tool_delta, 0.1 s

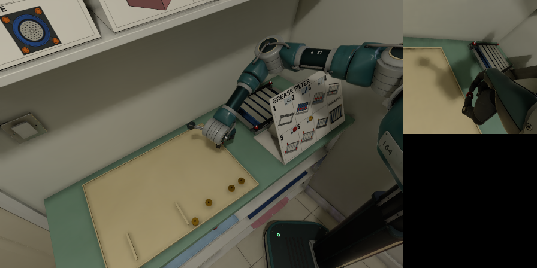R 35 726 567, 0 100 0, 37 0 93, 5, tips 18 32 107, 18 60 108, 6 45 64, -10 41 58, -22 41 52. Base. Camera 1649, -5 76 65, 100 7 0

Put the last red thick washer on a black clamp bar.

R508522498500500517495t500502498i501495498m500500500r500500500l501499500 B500500500
